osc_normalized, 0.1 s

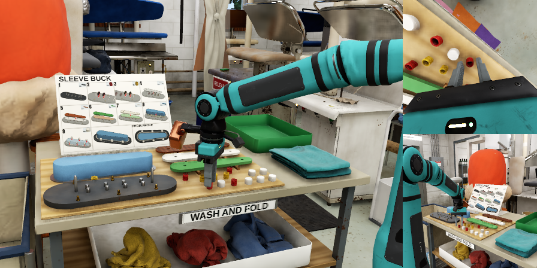R 570 8 36, 0 0 -100, -32 95 0, 29. Base. Camera -37 863 490, 58 -76 -29, -79 -61 4

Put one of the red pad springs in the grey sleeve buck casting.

[0.000, -0.002, -0.007, 0.000, 0.000, 0.000, 0.47, 0.000, 0.000, 0.000]
